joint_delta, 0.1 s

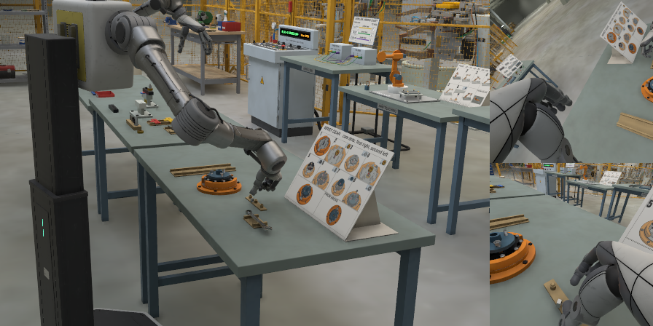R joints -5 57 -22 100 92 -40 -15, 445 -382 46, -17 47 -86, 94 35 0, 14, tips 16 29 122, 18 72 124, 7 47 80, -11 43 71. L joints 49 64 -26 128 82 -79 17, 569 209 467, 0 1 -100, -64 77 0, 104, tips 9 10 133, 25 -112 135, 6 -113 135, -11 -113 131. Torso joints 939. Base. Camera -840 -1970 743, 59 76 -28, 79 -61 2

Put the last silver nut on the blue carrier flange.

R501496498494499500496499t500500500i500500499m500500500r500500500 B500500500
